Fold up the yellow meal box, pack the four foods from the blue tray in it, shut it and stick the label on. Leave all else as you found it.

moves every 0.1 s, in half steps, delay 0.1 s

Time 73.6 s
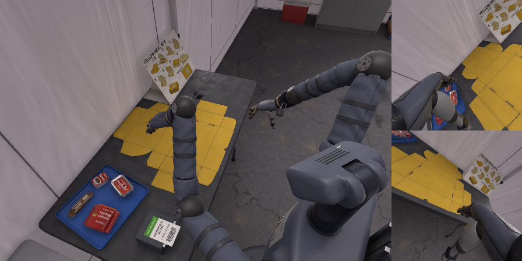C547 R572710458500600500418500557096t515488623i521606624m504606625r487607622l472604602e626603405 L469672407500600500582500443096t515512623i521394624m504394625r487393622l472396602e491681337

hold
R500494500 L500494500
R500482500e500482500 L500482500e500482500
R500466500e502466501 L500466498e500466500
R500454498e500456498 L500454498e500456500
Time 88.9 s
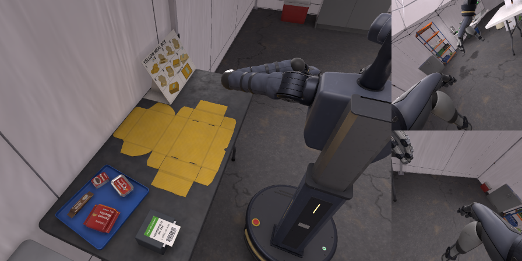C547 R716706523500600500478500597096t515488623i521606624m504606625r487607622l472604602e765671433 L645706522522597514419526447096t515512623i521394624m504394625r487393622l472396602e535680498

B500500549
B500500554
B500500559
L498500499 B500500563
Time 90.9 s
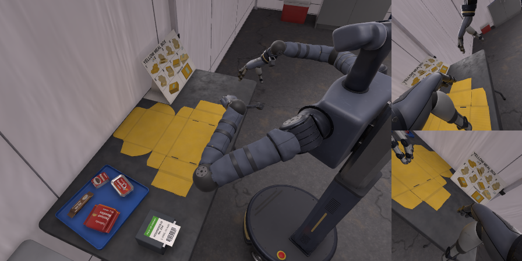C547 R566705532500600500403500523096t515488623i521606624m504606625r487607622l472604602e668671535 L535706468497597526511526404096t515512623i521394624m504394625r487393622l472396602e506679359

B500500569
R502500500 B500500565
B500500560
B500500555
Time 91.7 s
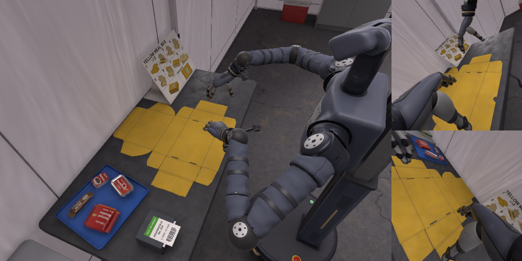C547 R524705498500600500401500487096t515488623i521606624m504606625r487607622l472604602e619671538 L519706428488597523545526414096t515512623i521394624m504394625r487393622l472396602e532679316

B500500527
R500500502 B500500521
B500500515
R502500501500502500500 L500500502 B500500508
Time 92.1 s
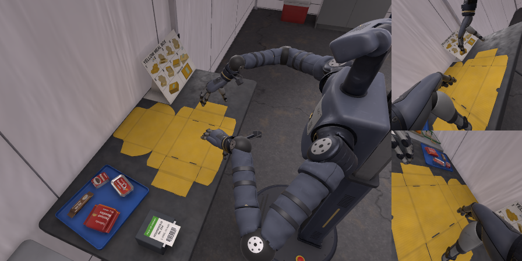C547 R516705488500600500403500477096t515488623i521606624m504606625r487607622l472604602e606671536 L517706417486597522552526419096t515512623i521394624m504394625r487393622l472396602e541680307

R502500501
hold
hold
hold
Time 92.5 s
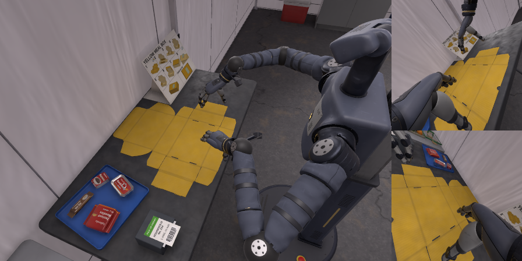C547 R516705487500600500403500477096t515488623i521606624m504606625r487607622l472604602e606671536 L517706417486597522553526419096t515512623i521394624m504394625r487393622l472396602e541680307

hold
R493504496t500504501i500495501m500495500r500495500l500497502 L513506493502500501500
R485508491 L526512487505502503500
R480514484i500494501m500495500r500495500l500497502 L538520480507502504500
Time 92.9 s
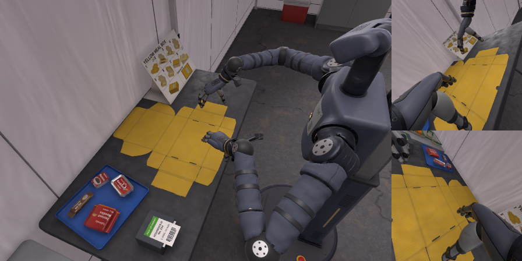C547 R515706487500600500403500477096t515490624i521603625m504604625r488604622l472603603e605671536 L519707416485596523553527420096t515512623i521394624m504394625r487393622l472396602e542680306

R473520484t500506500i500495500m500495500r500495500l500496502 L546526476510502506500
R470526481t500505501i500498500m500499500 L536524481508502506500
R470528481t500514502i500494501m500497500 L516512492
R481518488t500503500i500498500m500499500
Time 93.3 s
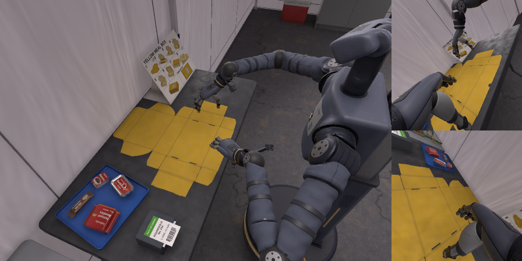C547 R509711483500600500403500477087t515496625i521597625m504599625r488598622l472598605e600674533 L527711412482594529550534421096t515512623i521394624m504394625r487393622l472396602e550678298

Rt500509501i500495501m500496500
Rt500497499i500501499m500499500 L500500500
Rt500495499i500503499
hold
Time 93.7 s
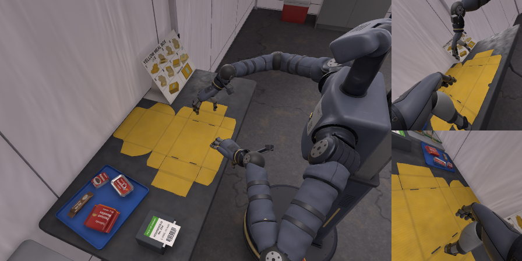C547 R507712482500600500403500478078t515502625i521594626m504597625r488598622l472598606e598675531 L527711412482594528550534420096t515512623i521394624m504394625r487393622l472396602e550678298

Ri500502500
R500502500 L500500500
R500504500
R500506500
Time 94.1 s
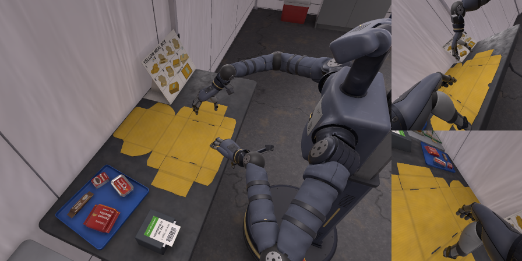C547 R507712482500600500403500478085t515497624i521597625m504597625r488598622l472598606e598675531 L527711412482594528550534420096t515512623i521394624m504394625r487393622l472396602e550678298

R500508500
R500508500
R500506500
R501506498
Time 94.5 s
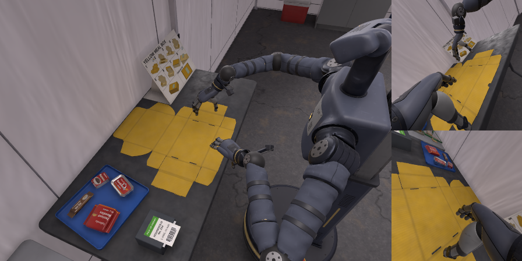C547 R507714482500600500403500478085t515497624i521597625m504597625r488598622l472598606e598675531 L527711412482594528550534420096t515512623i521394624m504394625r487393622l472396602e550678298

R501508498
R500508498
R498506500
R500506500
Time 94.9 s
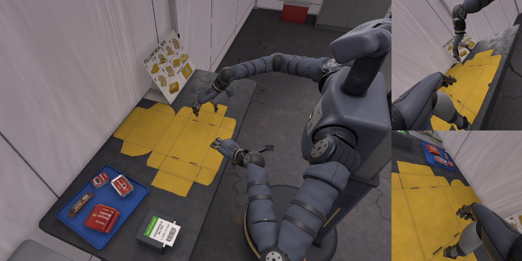C547 R507716482500600500403500478085t515497624i521597625m504597625r488598622l472598606e598676530 L527711412482594528550534420096t515512623i521394624m504394625r487393622l472396602e550678298

R500508500
R500506500
hold
hold
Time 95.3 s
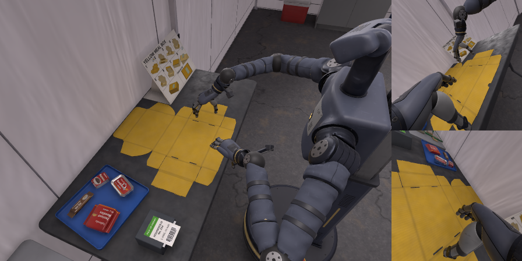C547 R507717482500600500403500478085t515497624i521597625m504597625r488598622l472598606e598677530 L527711412482594528550534420096t515512623i521394624m504394625r487393622l472396602e550678298

R495502497 L500510500507500502500
R490506494 L502522500512502505500
R485510489 L503536497515502509500
R483514488 L503544497517502512500
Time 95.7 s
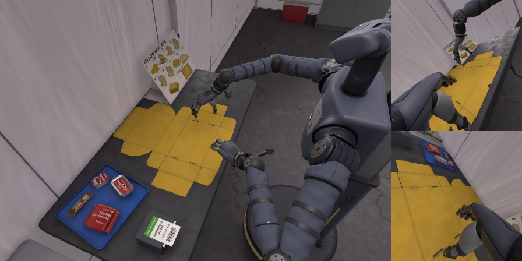C547 R505718481500600500403500478085t515497624i521597625m504597625r488598622l472598606e597678529 L527716412479591536548541423096t515512623i521394624m504394625r487393622l472396602e555680295

R480518486 L508552498522502513500
R480520486 L512556499524502513500
R478520487 L514558499522502515500
R478520487 L517558496522504515500
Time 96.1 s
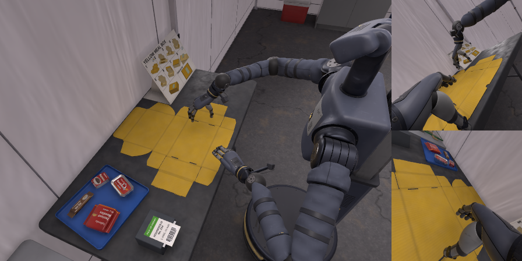C547 R501722478500600500403500477085t515497624i521597625m504597625r488598622l472598606e594679526 L528726412472583549543556429096t515512623i521394624m504394625r487393622l472396602e564686293

R480520486500498500500 L524560490515504511500
R481520488 L530560486508502506500
R481522488 L539558484507502504500
R483524490 L549558480507502502500
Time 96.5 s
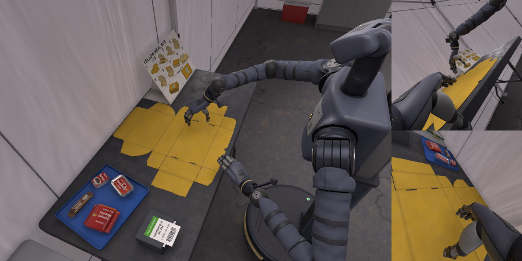C547 R496726475500600500403500477085t515497624i521597625m504597625r488598622l472598606e590681522 L534738410468575558537567435096t515512623i521394624m504394625r487393622l472396602e588700295

R485522491 L554556478505502503500
R487522491 L557554480505502503500
R485526491 L557550480505502503500e603508542
R486526493 L557544482e588500538
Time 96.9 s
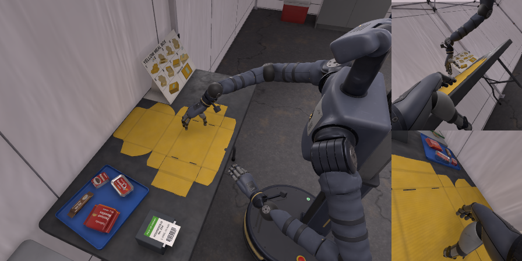C547 R493732473500600500403500477085t515497624i521597625m504597625r488598622l472598606e587683518 L546750405467571562534570438096t515512623i521394624m504394625r487393622l472396602e614706303

R488526493 L557538482
R488528493 L557534480
R487526491 L559532479
R488524493 L554528478
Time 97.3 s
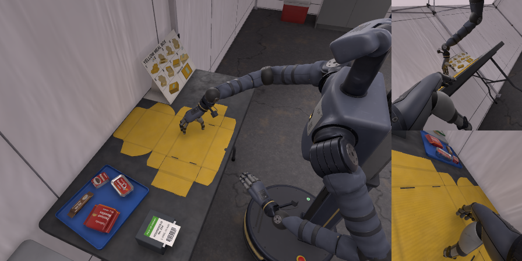C547 R490738472501600500403501477085t515497624i521597625m504597625r488598622l472598606e585686515 L558758401467571563534571438096t515512623i521394624m504394625r487393622l472396602e631705309

R491520496 L546518484
R495514497 L534512489
R497508497 L519506493
hold
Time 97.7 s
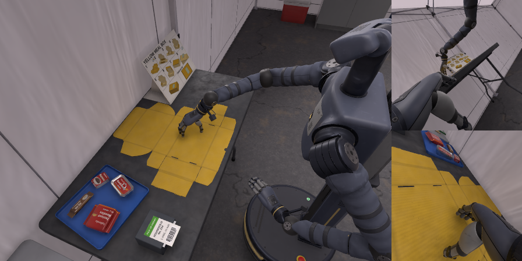C547 R488742471500600500403500477085t515497624i521597625m504597625r488598622l472598606e583687512 L567762397467571562534571438096t515512623i521394624m504394625r487393622l472396602e640700312

R500500500
hold
L500500502
R500502500
R500506500e499496502
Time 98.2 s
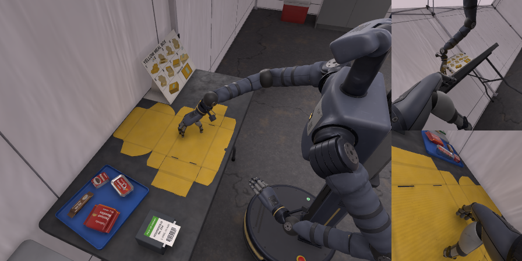C547 R488742471500600500403500477085t515497624i521597625m504597625r488598622l472598606e583687512 L567762397467571563534571438096t515512623i521394624m504394625r487393622l472396602e640700312

R502508500
R500506502
R500506502
R500506500
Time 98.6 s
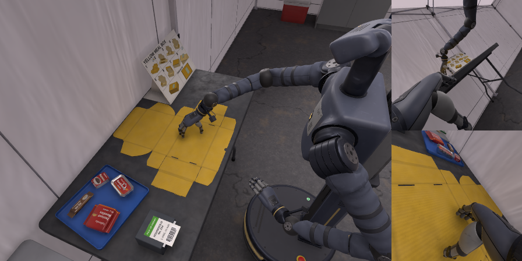C547 R488743471500600500403500477085t515497624i521597625m504597625r488598622l472598606e583687512 L567762397467571563534571438096t515512623i521394624m504394625r487393622l472396602e640701312

R500506500
R500508500
R500508500
R500500500500500500500
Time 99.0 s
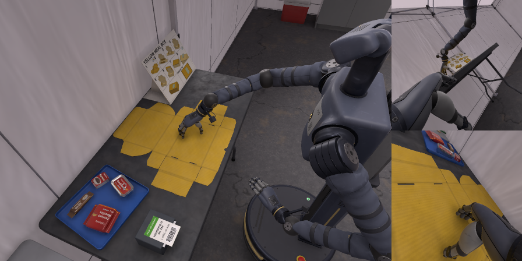C547 R488744471500600500403500477084t515497624i521597625m504597625r488598622l472598606e583688512 L568762397467571563534571438096t515512623i521394624m504394625r487393622l472396602e640701312

hold
hold
hold
hold
hold
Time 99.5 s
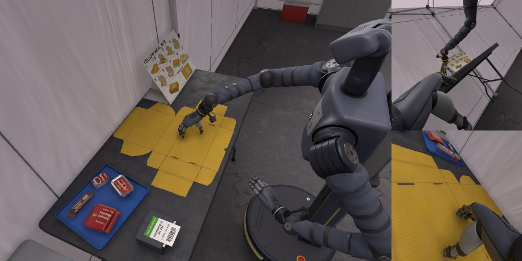C547 R488744471500600500403500477085t515497624i521597625m504597625r488598622l472598606e584688512 L567762397467571563534571438096t515512623i521394624m504394625r487393622l472396602e640701312

hold
R501502498
R501506498
R500508500
R500510500
Rm500500501
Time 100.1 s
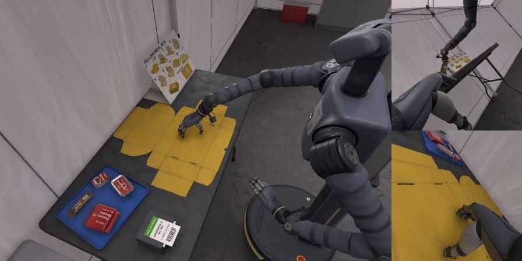C547 R488744471499600500403499477085t515497624i521597625m504596625r488598622l472598606e584688512 L568762397467571563534571438096t515512623i521394624m504394625r487393622l472396602e640701312

R502510500
hold
R502512501
R504512499501500496500m501501501
R510512498
R517512494
R522512490
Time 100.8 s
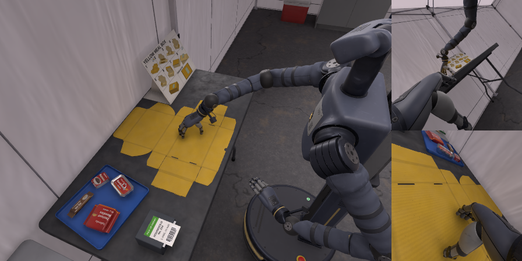C547 R489744470498600500403499477086t515497624i521597625m503599625r488598622l472598606e585688512 L568762397467571563534571438096t515512623i521394624m504394625r487393622l472396602e640701312

R528512489m502497501
R530512488m502495501
R532512488m502494501
R533512490m502493501
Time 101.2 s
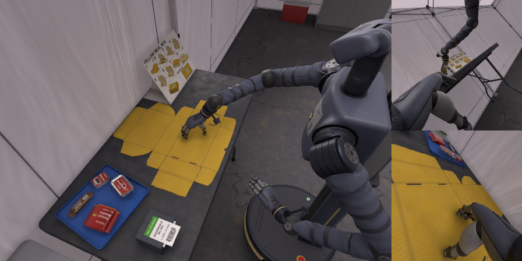C547 R494744468498600500403499477087t514497624i521597625m504602625r488598622l472598606e588690514 L568762397467571563534571438096t515512623i521394624m504394625r487393622l472396602e640701312

R533512490m501492501
R532512488t501499500m501491500
R532512488m501491500
R533512490m501492500
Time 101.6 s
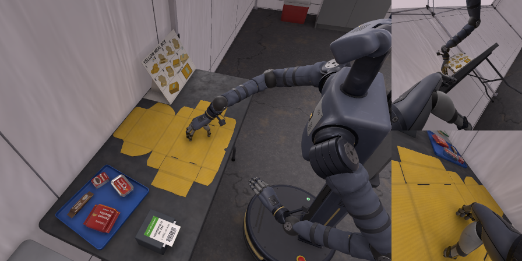C547 R500744465499600500403499477085t514497624i521597625m504598625r488598622l472598606e591691516 L568762397467571563534571438096t515512623i521394624m504394625r487393622l472396602e640701312

R533512490m500493501
R532512488
R532512488
R533512490
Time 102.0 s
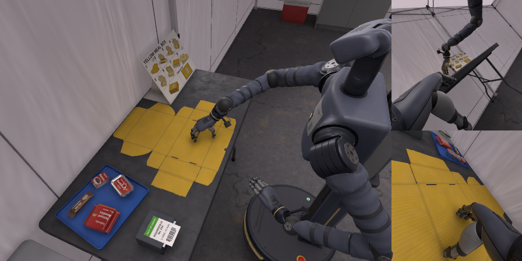C547 R505744463499600500403499477085t515497624i521597625m504596625r488598622l472598606e593692518 L568762397467571563534571438096t515512623i521394624m504394625r487393622l472396602e640701312

R533512490m501495501
R533512490
R532512488t502499501m501496501
R532512488
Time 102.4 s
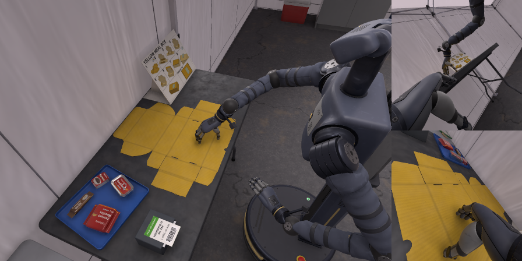C547 R512744461498600500403498477085t515497624i521597625m504596625r488598622l472598606e597694519 L568762397467571563534571438096t515512623i521394624m504394625r487393622l472396602e640701312

R532512488
R531512490i500499500m501497501
R527512491t500504500i500497500m500498500
R521512493t500510501i500494501m500496500
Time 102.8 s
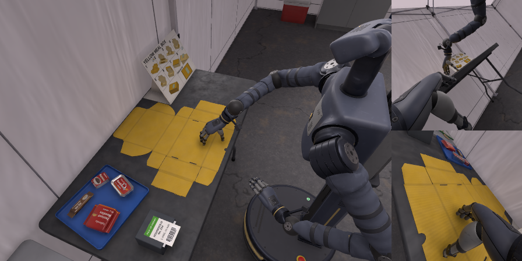C547 R517744458498600500403498477085t515497625i521596625m504597625r488598622l472598606e600696520 L568762397467571563534571438096t515512623i521394624m504394625r487393622l472396602e640701312

R515514494t501513501i500493501m500495500
R508514498i500496501
Rt503505500i500499500m500498500
Rt503501500i500501500m500499500
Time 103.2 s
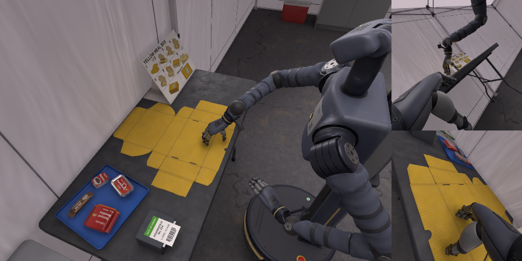C547 R519744457500600500403500477077t512502625i521592626m504596625r488598622l472598606e600696520 L568762397467571563534571438096t515512623i521394624m504394625r487393622l472396602e640701312

R498500500500500500500t503499500i500501500
R496496501500498500500t503498500i500503500m500501500r500501500
R494492501500496498500t502492500i500507500m500505501r500504500l500503499
R489484505500494498500t501488498i500508499m500510500r500507500l500506497
R479478507500490500500t500488498i500510498m500509500r500507500
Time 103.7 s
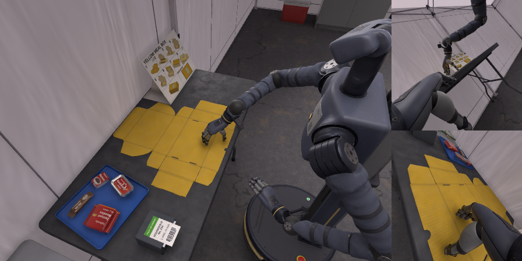C547 R518744458500600500403501475082t515500625i521596626m504597625r488599622l472599605e600695520 L567762397467571563534571438096t515512623i521394624m504394625r487393622l472396602e640701312

R466484513498486500500t500493498r500505500l500504498
R455492517498482500500
R447498519500482500500
R443498520500482500500
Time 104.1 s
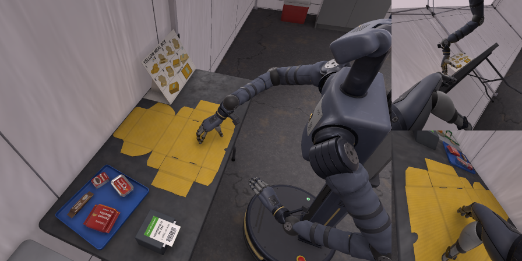C547 R512740460501600500406500465096t515488623i521606624m504606625r487607622l472604602e596691521 L568762397467571563534571438096t515512623i521394624m504394625r487393622l472396602e640701312

R441498521500480500500
R442498523500480502500
R447502519500484502500
R451506518500488502500
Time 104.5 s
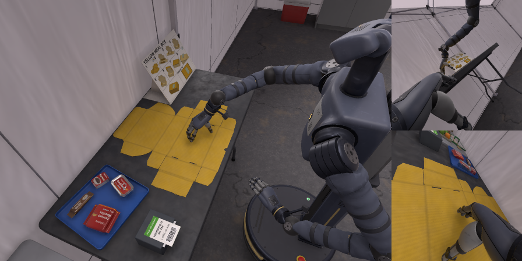C547 R499740465501600500412501452096t515488623i521606624m504606625r487607622l472604602e588687517 L567762397467571562534571438096t515512623i521394624m504394625r487393622l472396602e640701312

R460512514500492500500
R472512511498494500500
R483510506
hold
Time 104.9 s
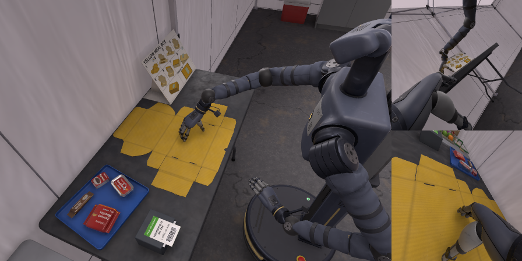C547 R490742468501600499416500445096t515488623i521606624m504606625r487607622l472604602e582686512 L567762397467571563534571438096t515512623i521394624m504394625r487393622l472396602e640701312

hold
hold
R500500502
Rt500499500i500502500m500501500
Rt500493497i500509496m500506498r500502499
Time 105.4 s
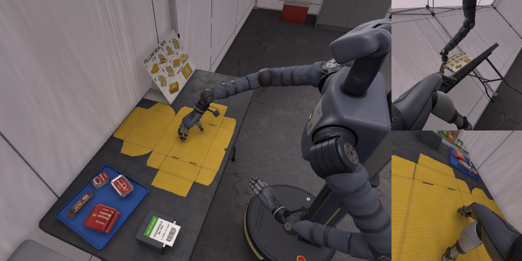C547 R489743469500600499416500445096t515488623i521606624m504606625r487607622l472604602e582686511 L567762397467571563534571438096t515512623i521394624m504394625r487393622l472396602e640701312

Rt498485492i500515492m500514492r500508495l500505496
Rt500481488i500519487m501516489r500518489l499513490
Rt500483487i500517486m501515488r500519487l498516487
Rt503489490i500511489r500512490l498516485
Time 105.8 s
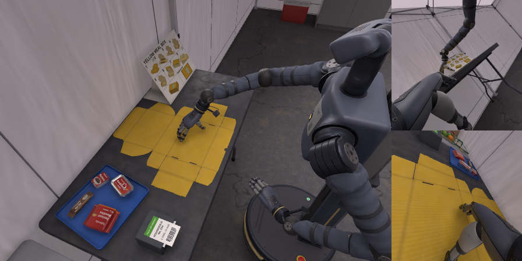C547 R489743469500600499416500445096t515469612i521624613m504622615r487622612l471615595e582686511 L567762397467571563534571438096t515512623i521394624m504394625r487393622l472396602e640701312

Rt500495494m500508493r500506494
Rt498498498r500505496l499506493
Rt499500499i501499501m500502499r500502499
Ri504498503m500496506r497496505
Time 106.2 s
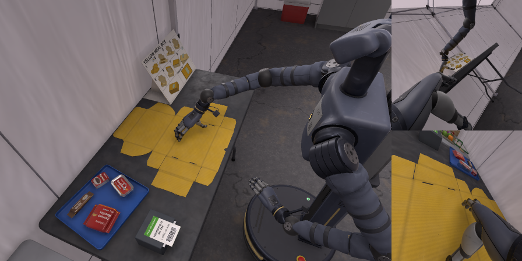C547 R489743469500600499416500445096t514464607i521629607m504630608r487630606l469625584e582686511 L567762397467571563534571438096t515512623i521394624m504394625r487393622l472396602e640701312

Rm500496506r497496505
Ri502500501m500496505
Ri501502499m500496504r499502500
Ri500503498m500498503r500503499
